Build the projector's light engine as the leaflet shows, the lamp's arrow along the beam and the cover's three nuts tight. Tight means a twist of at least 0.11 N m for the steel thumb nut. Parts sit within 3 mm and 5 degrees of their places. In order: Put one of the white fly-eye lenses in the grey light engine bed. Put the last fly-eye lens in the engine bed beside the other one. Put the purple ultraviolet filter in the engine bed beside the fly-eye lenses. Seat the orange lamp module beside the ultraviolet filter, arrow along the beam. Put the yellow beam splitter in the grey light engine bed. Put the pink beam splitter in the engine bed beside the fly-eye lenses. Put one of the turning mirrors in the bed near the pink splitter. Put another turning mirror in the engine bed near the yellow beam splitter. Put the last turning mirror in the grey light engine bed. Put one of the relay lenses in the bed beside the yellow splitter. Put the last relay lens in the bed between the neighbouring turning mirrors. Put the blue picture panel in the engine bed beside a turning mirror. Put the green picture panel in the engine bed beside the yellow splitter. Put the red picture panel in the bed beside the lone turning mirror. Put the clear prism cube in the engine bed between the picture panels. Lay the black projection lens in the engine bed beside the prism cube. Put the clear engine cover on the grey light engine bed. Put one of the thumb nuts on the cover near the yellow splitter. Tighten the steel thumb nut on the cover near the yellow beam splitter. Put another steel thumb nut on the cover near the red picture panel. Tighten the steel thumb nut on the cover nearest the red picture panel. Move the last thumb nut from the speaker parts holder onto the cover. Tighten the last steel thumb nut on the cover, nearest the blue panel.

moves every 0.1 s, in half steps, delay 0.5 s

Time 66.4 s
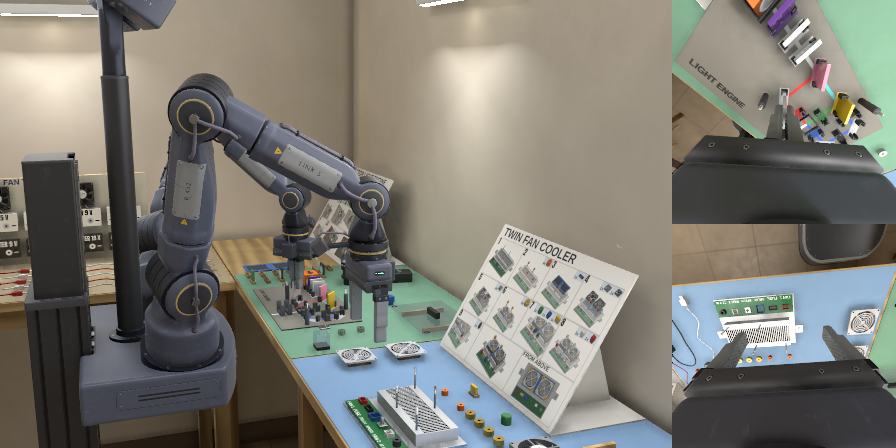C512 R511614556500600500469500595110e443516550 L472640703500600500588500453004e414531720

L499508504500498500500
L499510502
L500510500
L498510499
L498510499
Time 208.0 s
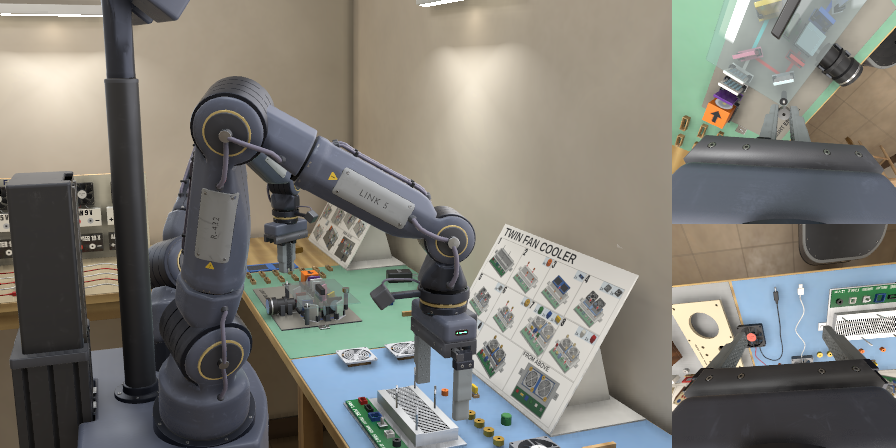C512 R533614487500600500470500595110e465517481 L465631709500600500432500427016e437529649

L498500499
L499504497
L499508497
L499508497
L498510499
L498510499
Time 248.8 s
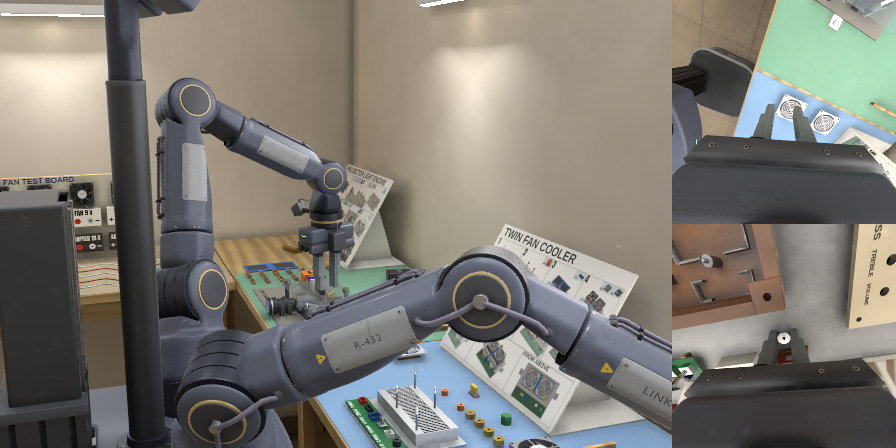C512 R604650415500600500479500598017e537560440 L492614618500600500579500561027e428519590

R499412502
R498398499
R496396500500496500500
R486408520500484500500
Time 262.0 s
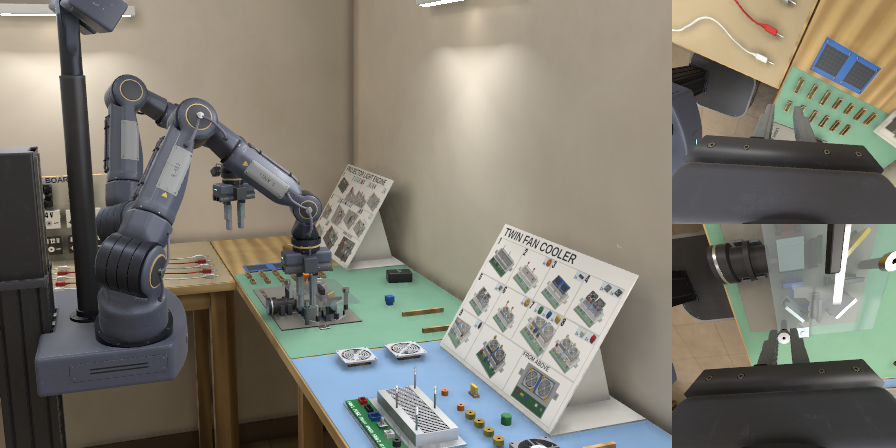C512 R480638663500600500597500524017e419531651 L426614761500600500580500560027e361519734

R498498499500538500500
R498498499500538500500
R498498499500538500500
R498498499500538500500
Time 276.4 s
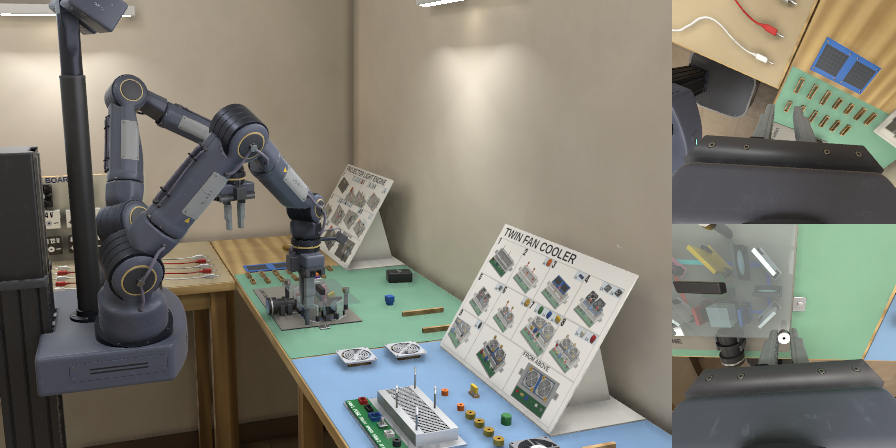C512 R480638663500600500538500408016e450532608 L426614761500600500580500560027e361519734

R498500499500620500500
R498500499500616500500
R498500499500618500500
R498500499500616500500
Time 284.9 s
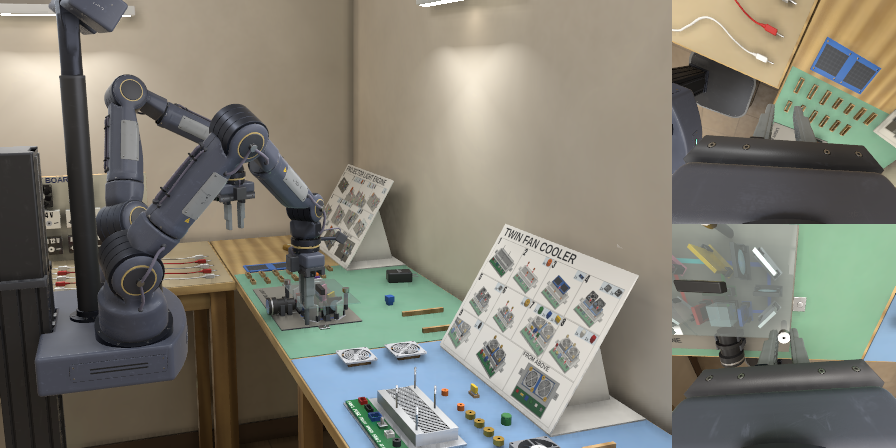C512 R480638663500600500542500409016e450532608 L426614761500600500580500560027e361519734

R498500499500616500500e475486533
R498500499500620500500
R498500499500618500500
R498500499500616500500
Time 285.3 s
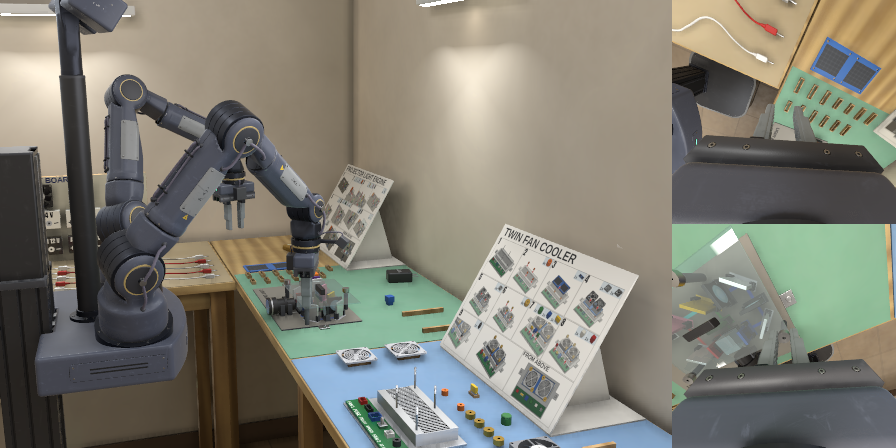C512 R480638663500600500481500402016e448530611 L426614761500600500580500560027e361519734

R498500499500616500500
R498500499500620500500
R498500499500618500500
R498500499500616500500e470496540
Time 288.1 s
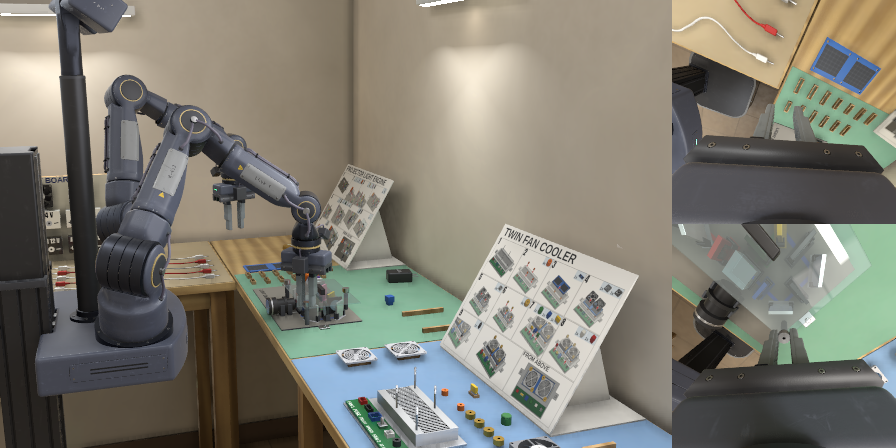C512 R480638663500600500588500453016e415535658 L426614761500600500580500560027e361519734

R500500496500518500500
R501498496500514500500
R501498498500490500500
R498498499500458500500e505492493
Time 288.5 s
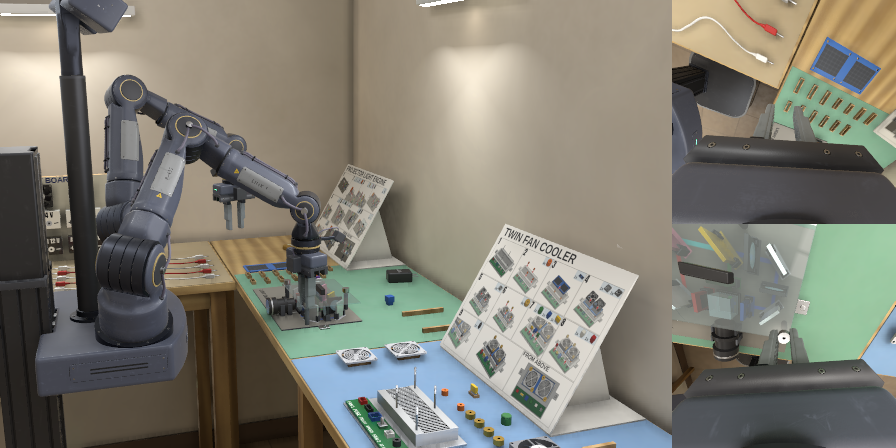C512 R480638663500600500554500416023e412540664 L426614761500600500580500560027e361519734

R499498497500426500500
R500498496500408500500
R499498497500420500500
R499498497501444498500
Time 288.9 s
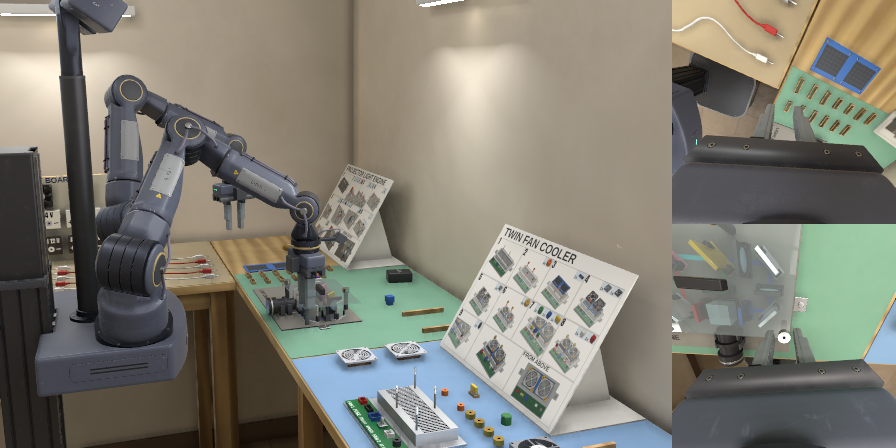C512 R480638663500600500548500412027e412541664 L426614761500600500580500560027e361519734

R498498499501460498500
R499498497500464500500
R499500497500464500500
R501500498500460500500
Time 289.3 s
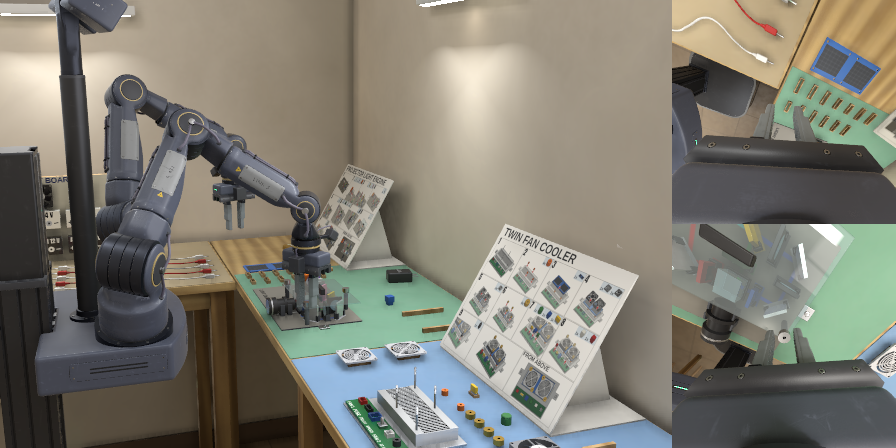C512 R480638663500600500586500450027e415536660 L426614761500600500580500560027e362519734

R498498499500436500500
R499498497500408500500
R499498497500392500500e525480462
R499500497500390500500
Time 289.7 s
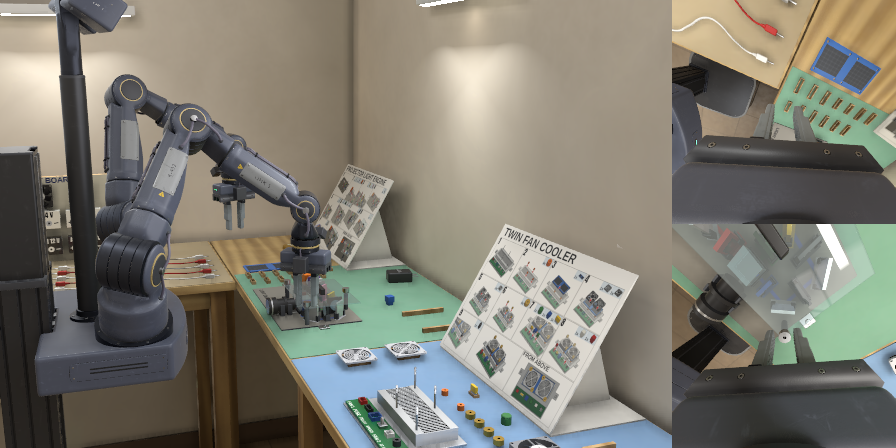C512 R480638663500600500596500473027e416534657 L426614761500600500580500560027e361519734

R498498499500390500500
R499498497500396500500
R501498498500418500500
R499498497500444500500
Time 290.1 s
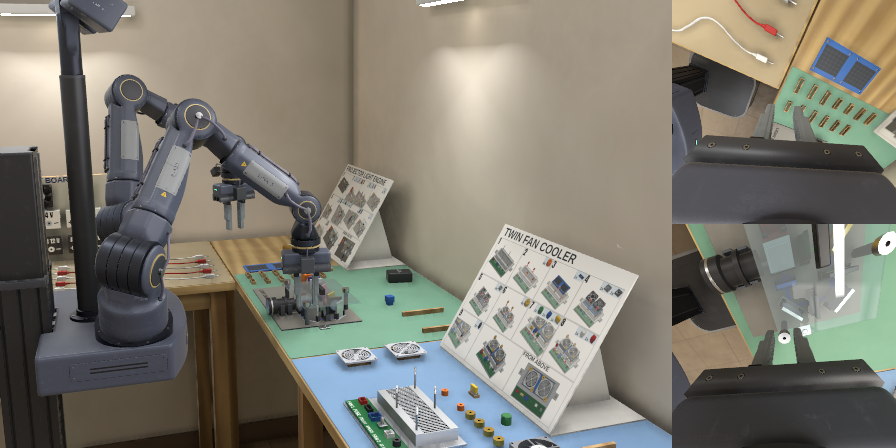C512 R480638663500600500597500524027e419531652 L426614761500600500580500560027e362519734

R499498497500460500500
R499500497500464500500
R499500497500464500500
R498498499500458500500
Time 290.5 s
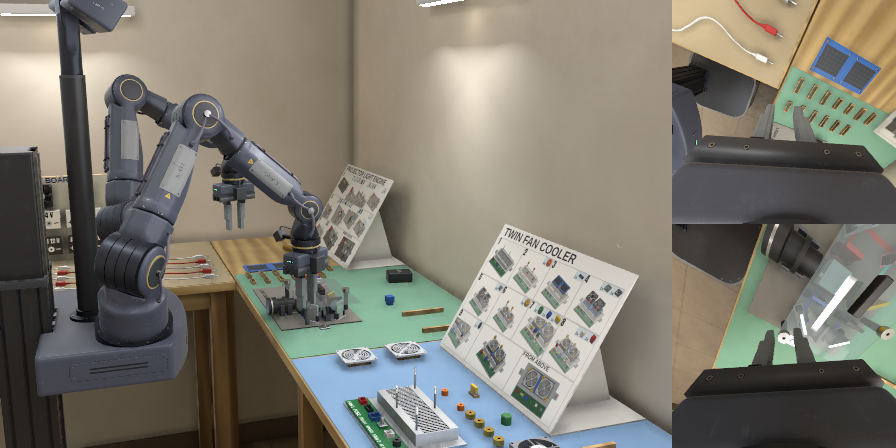C512 R480638663500600500555500584027e424528644 L426614761500600500580500560027e362519734

R499498497500436500500
R499498497500412500473
R499500497500416500500e518498475
R499500497500434500500
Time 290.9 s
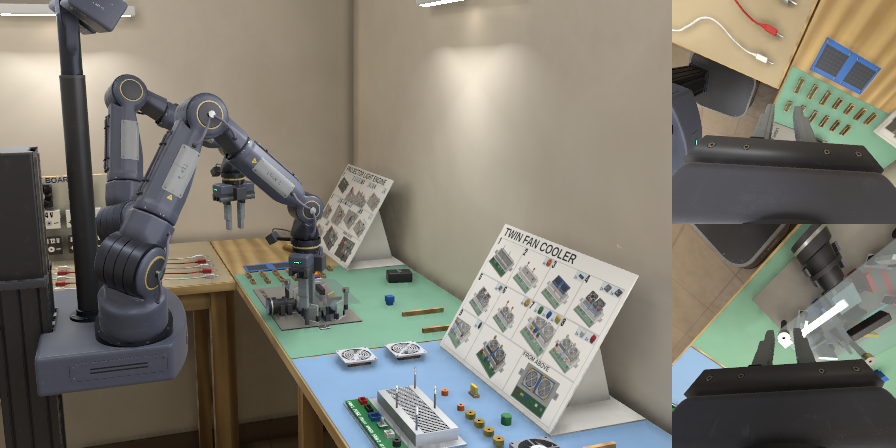C512 R480638663500600500527500596027e427527640 L426614761500600500580500560027e362519734

R498498499500466500500
R498498499500488500500
hold
hold
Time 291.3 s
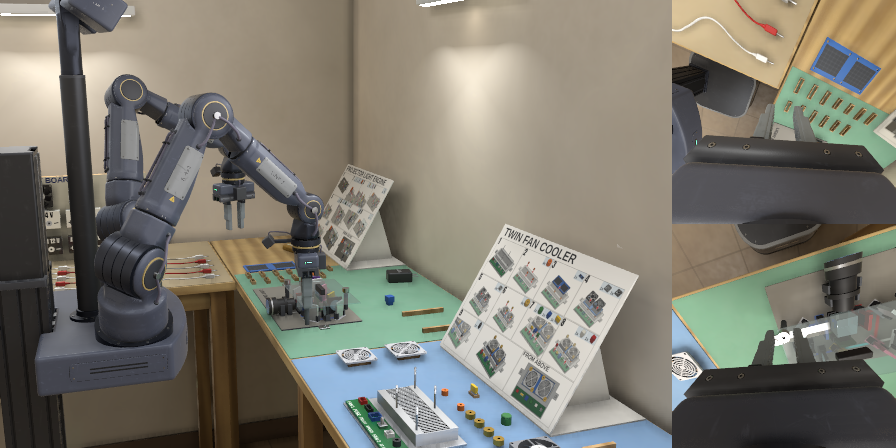C512 R480638663500600500478500598027e430526635 L426614761500600500580500560027e362519734

hold
hold
R498498499500522500500
R498498499500546500500
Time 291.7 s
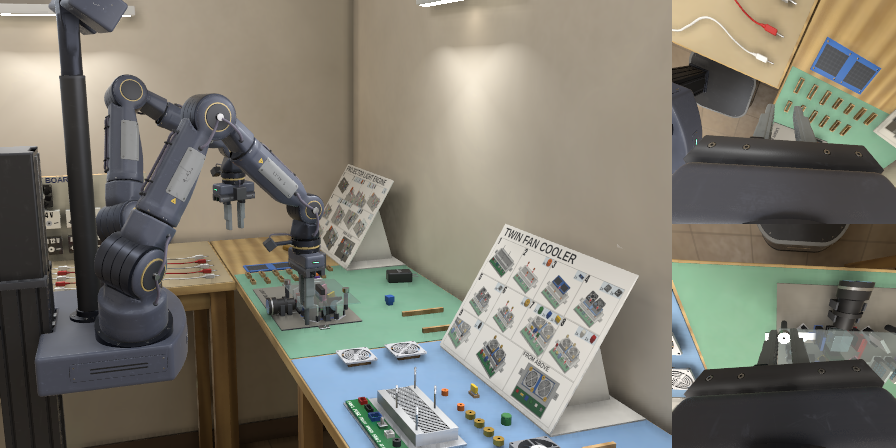C512 R480638663500600500458500591016e431526632 L426614761500600500580500560027e361519734

R498498499502576501500
R498498499502598501500
R498498499500608500500
R498498499500612500500e470510546
R498498499500612500500
R499498497500610500500
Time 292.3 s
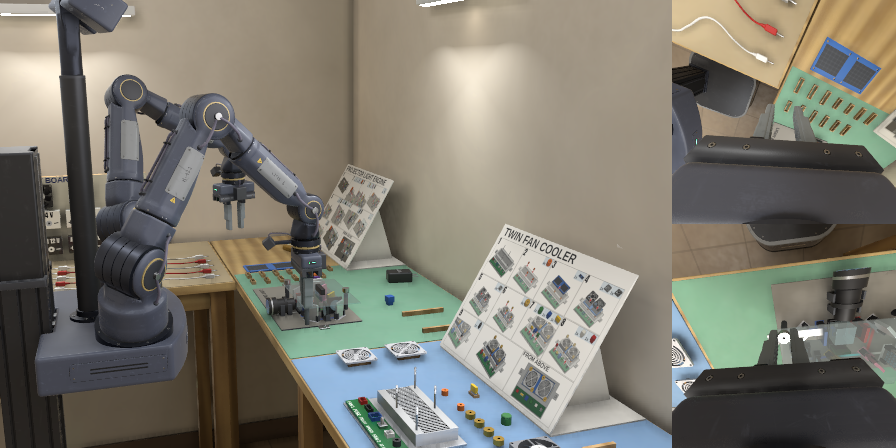C512 R480638663500600500478500598016e430526634 L426614761500600500580500560027e361519734

R499498497500608500500
R499498497500610500500
R499498497500610500500
R499498497500606500500
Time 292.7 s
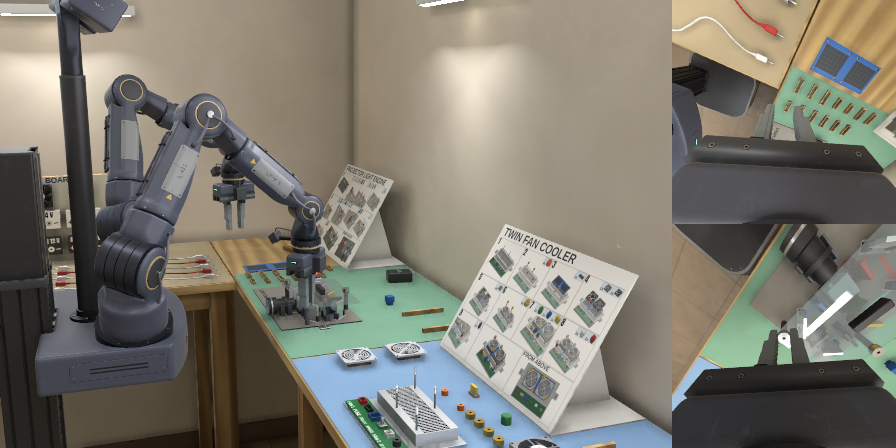C512 R480638663500600500552500585016e426527641 L426614761500600500580500560027e361519734

R499498497500582500500e476522536
R499498497500472500500
hold
hold
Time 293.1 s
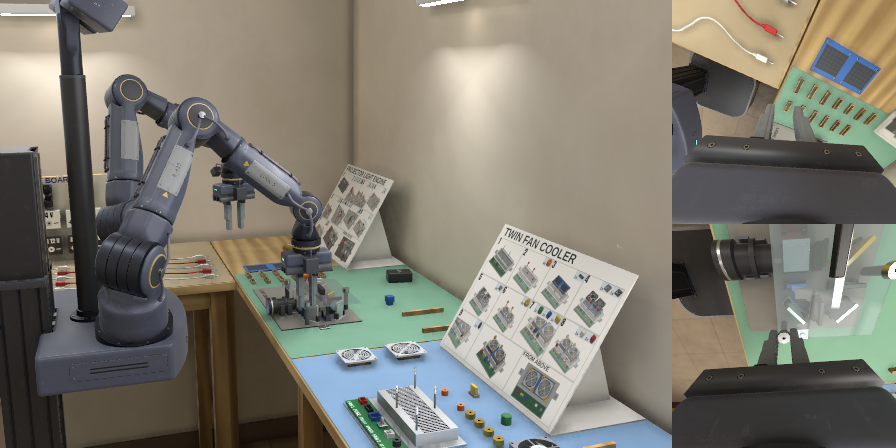C512 R480638663500600500597500524016e420530650 L426614761500600500580500560027e361519734

hold
hold
R499498497500514500500
R499498497500530500500
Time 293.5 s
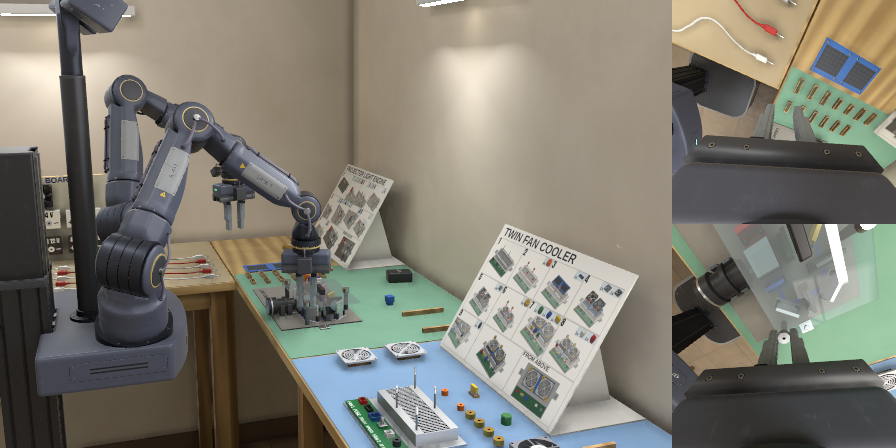C512 R480638663500600500600500506016e417533655 L426614761500600500580500560027e361519734

R499498497500536500500
R499498497500532500500
R499498497500528500500
R499498497500522500500
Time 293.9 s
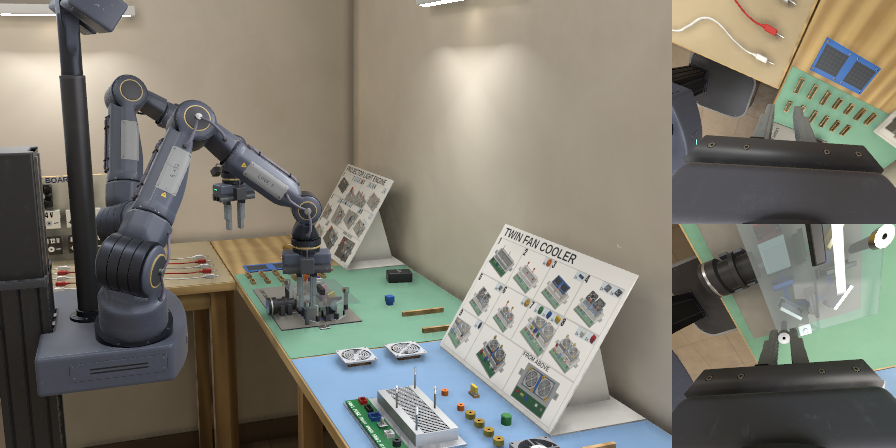C512 R480638663500600500600500506016e418532653 L426614761500600500580500560027e361519734

R499498497500514500500
hold
hold
hold
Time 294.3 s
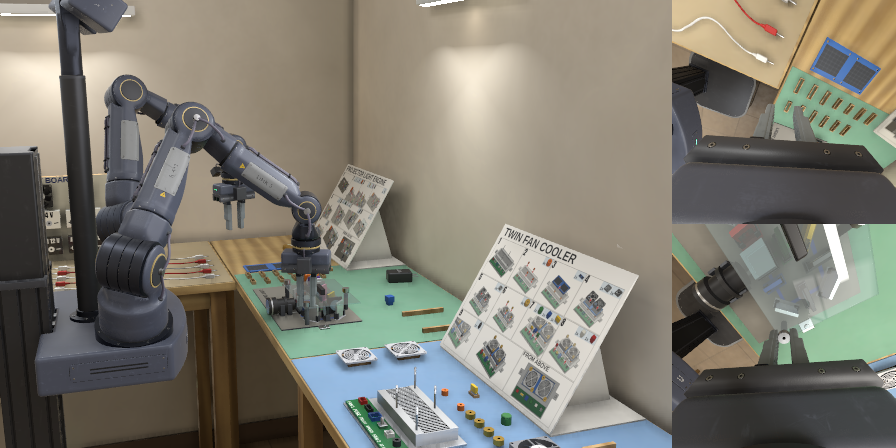C512 R480638663500600500599500484016e417534655 L426614761500600500580500560027e361519734

hold
R498498495
hold
hold
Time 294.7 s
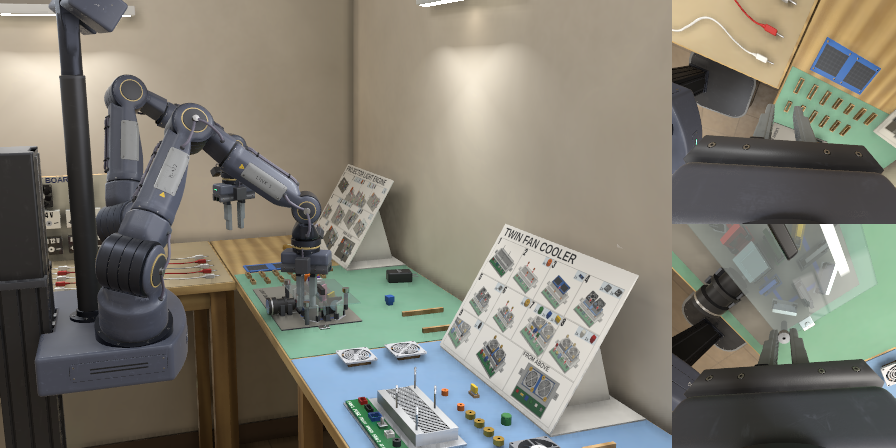C512 R480638663500600500598500479016e417534656 L426614761500600500580500560027e361519734

R498498495500500500515
R498498495500500500511
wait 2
R499496497
R501486498
R501470498
R499448497
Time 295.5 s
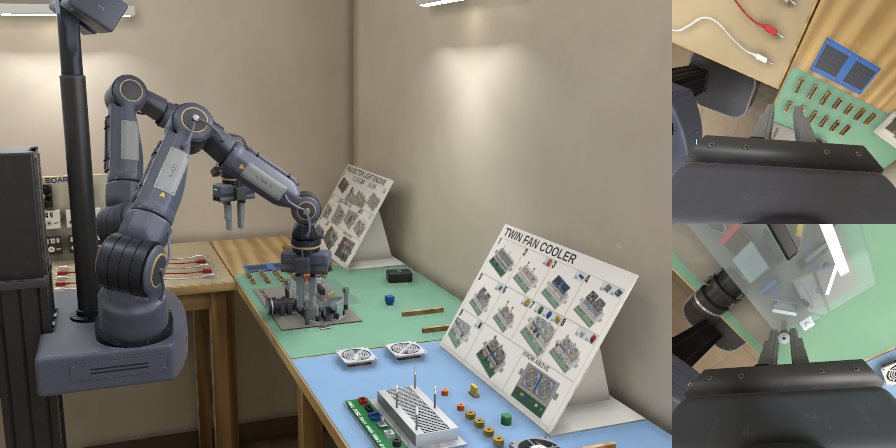C512 R480638663500600500598500479027e417534656 L426614761500600500580500560027e361519734

R497430490
R495422473
R492420452
R490430434
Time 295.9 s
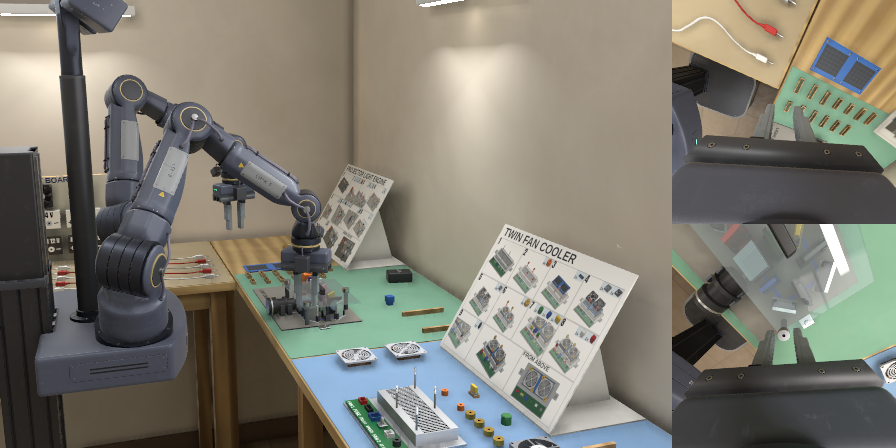C512 R480635662500600500598500478027e416533655 L426614761500600500580500560027e361519734

R490442430
R492458442
R493474461
R496488482
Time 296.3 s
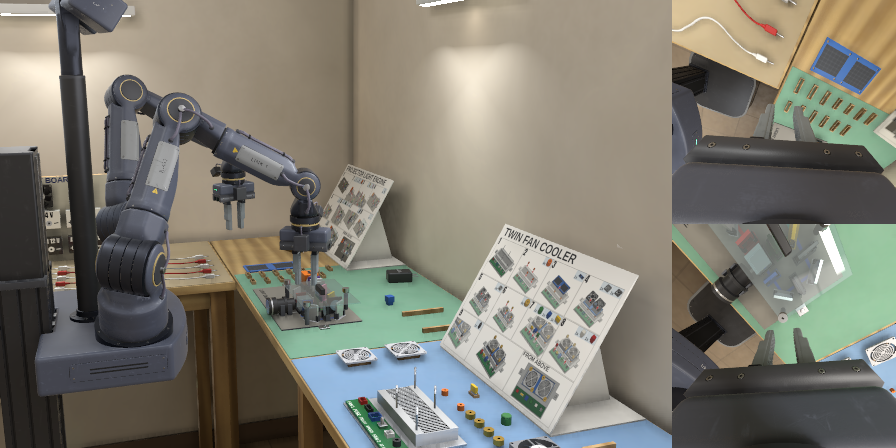C512 R480622659500600500598500478027e412528650 L426614761500600500580500560027e361519734

hold
R499498497
hold
hold
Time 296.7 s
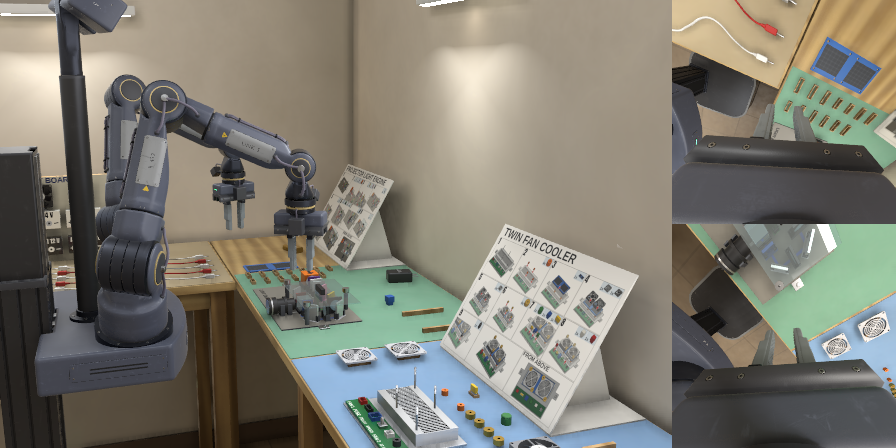C512 R478611647500600501598500479027e406520639 L426614761500600500580500560027e361519734

hold
hold
hold
hold
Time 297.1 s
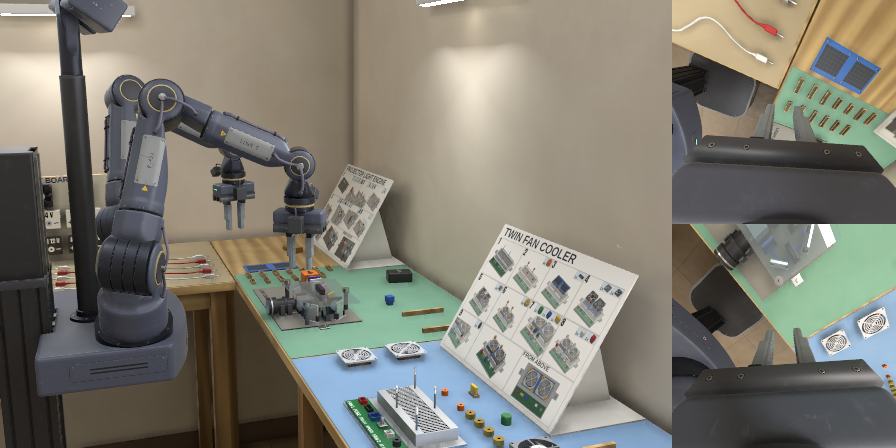C512 R478611646500600500598500479027e406520639 L426614761500600500580500560027e362519734

hold
hold
hold
hold
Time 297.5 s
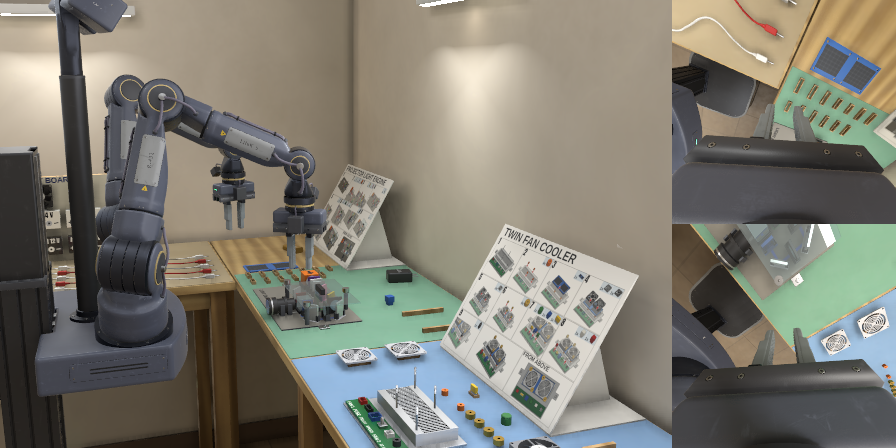C512 R477611646500600500598500479027e406520639 L426614761500600500580500560027e361519734

done
